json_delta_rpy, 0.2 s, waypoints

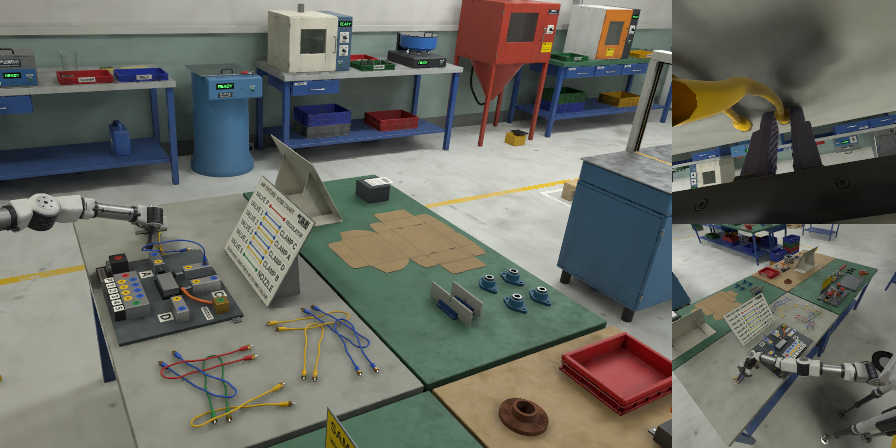R 837 517 15, -5 79 -61, -100 -6 0, 13. Base. Camera 759 -1545 1003, 34 84 -43, 93 -35 5

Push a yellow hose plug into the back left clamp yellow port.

{"arm": {"position": {"x": -0.1, "y": 0.4, "z": -0.9}, "grip": 0.00}, "base": {"forward": -0.1, "left": -0.2, "turn_left": 0.0}}
